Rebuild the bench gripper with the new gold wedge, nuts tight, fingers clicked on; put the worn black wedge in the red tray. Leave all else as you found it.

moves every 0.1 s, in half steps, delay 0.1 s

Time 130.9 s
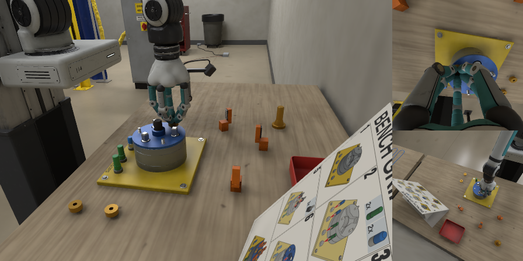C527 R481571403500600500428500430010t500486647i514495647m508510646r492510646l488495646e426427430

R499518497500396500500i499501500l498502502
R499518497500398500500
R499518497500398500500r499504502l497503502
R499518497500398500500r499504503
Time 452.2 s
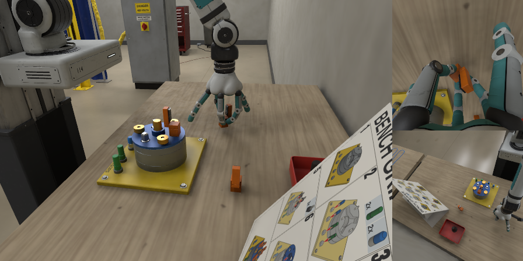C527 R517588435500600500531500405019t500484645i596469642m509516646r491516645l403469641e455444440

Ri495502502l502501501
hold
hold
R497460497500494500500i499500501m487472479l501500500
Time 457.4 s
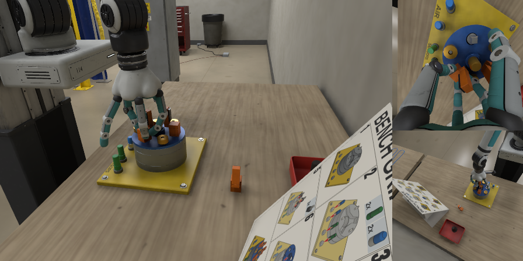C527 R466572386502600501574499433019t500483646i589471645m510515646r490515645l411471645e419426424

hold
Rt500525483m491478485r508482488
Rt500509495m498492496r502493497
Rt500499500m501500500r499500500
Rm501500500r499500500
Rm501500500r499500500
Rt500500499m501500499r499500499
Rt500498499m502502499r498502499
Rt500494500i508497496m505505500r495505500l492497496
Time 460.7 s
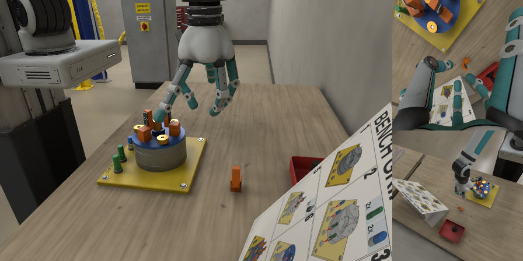C527 R507553368500600501591500459038t500473647i613463629m515522647r484522647l387463629e437437416

R549574478499482497500
R532584484498484499500
R515576493498486499500
R505560498499488497500
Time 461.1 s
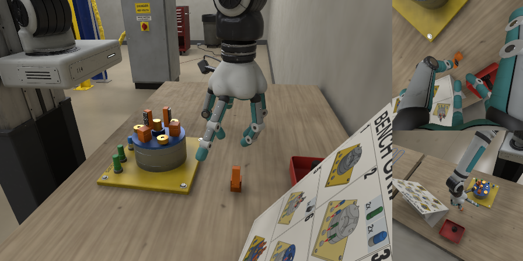C527 R516567364499600501596501470038t500473647i613463629m515522647r484522647l387463629e447447410

R500536500
R498514499
R498502499
R497500501
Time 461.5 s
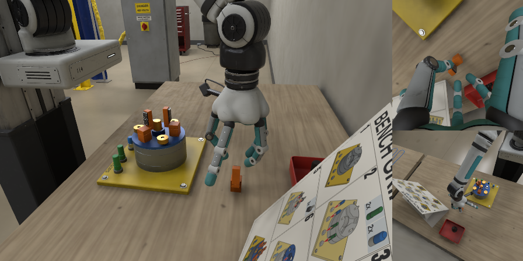C527 R517577363500600500597500476038t500473647i613463629m515522647r484522647l387463629e450451408

hold
hold
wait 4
R497522501500498500500
R497546501500496500500
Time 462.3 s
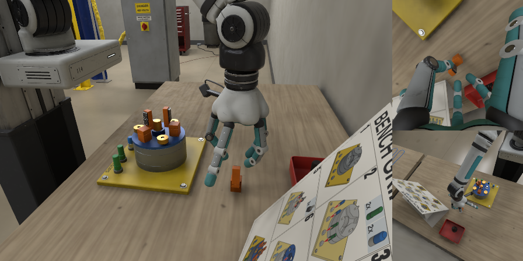C527 R517577363500600500597500476038t500473647i613463629m515522647r484522647l387463629e451452407

R498554499
R498546499
R497536501
R497526501
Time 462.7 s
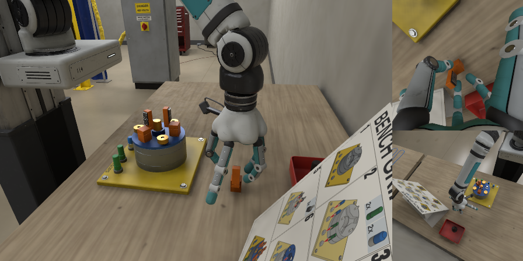C527 R517588363500600500597500477038t500473647i613463629m515522647r484522647l387463629e454457405

R500516500
R498508499
R497502501
R497500501
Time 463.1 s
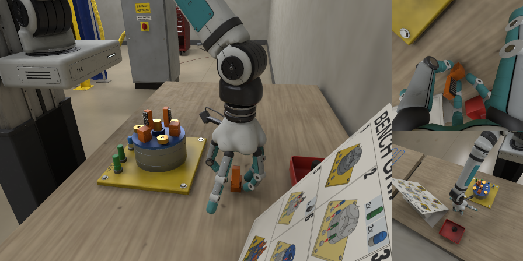C527 R517592363500600500597500477038t500473647i613463629m515522647r484522647l387463629e455459404

hold
hold
Rt500502500m499498500r501499500
Rt500505500m497495500r503496500
Rt500505500
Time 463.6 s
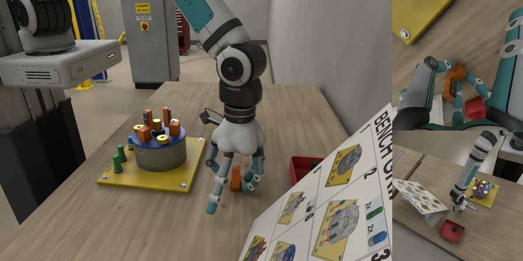C527 R517592363500600500597500477036t500474647i613463629m515521647r485521647l387463629e455460404

Rt500505500m496495500r503496500
Rt500505500m496495500r503496500
Rt500505500m496495500r503496500
Rt500501500m499499499r503495500
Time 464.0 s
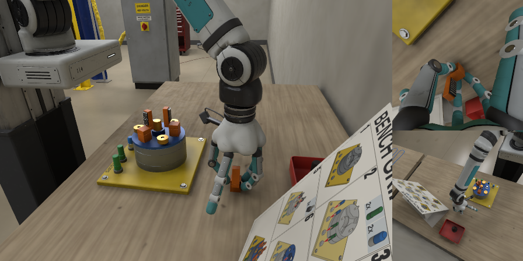C527 R517592363500600500597500477023t500480648i613463629m511516648r488517647l387463629e455459404

Rt500507496i499500501m495493496r503495497
Rt500520487i495501505m489484488r510485489l503501502
Rt500531477i494502505m483476481r516478481l506502505
Rt500533474i494502505m483474478r517476479l506502505
Rt500532476i494502505m485474480r515476481l506502505
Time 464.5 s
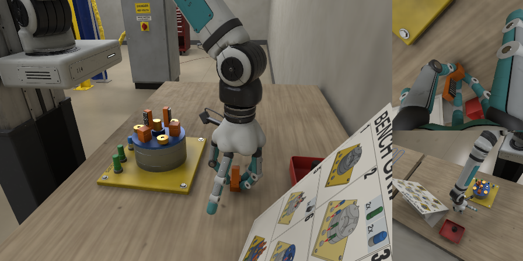C527 R517593363500600500597500477018t500482646i608465633m508514646r491515645l391465633e455460404

Ri494502505l506502505
R497496501i494502505l506502505
R497492501i494502504r514475481l506502504
R498486499i495502503r513475481l506502504
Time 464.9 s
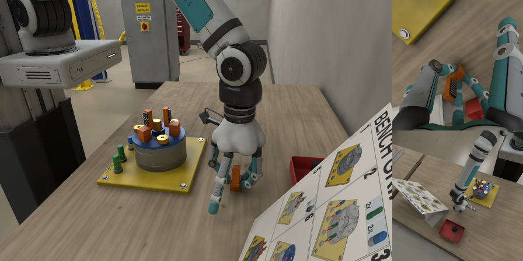C527 R517592363500600500597500477018t500482645i603467638m508514646r491515645l397466638e455459404

R500478500
R499470502i495502503m487473480l505502503
R497466501i495502503
R498476499
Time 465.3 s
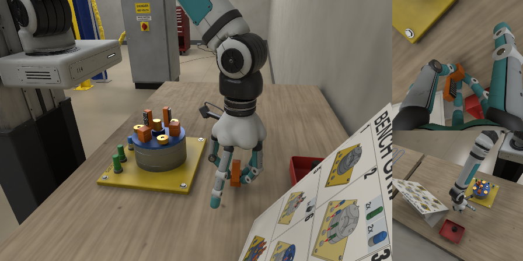C527 R517587363500600500597500477018t500482645i596469642m508514646r491515645l404469642e453456406

Ri497501502r513475481l503501502
hold
hold
R497460503500492500500m488472480
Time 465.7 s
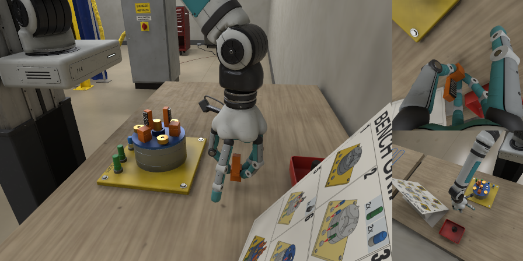C527 R517586363500600500597500477018t500482645i593470644m508514646r491515645l407470644e453456406

R493420506500486500500i500500499r512474481l499500499
R485400511500484500500
R476398519500482500500
R463402529501482498500i497501501l502500501
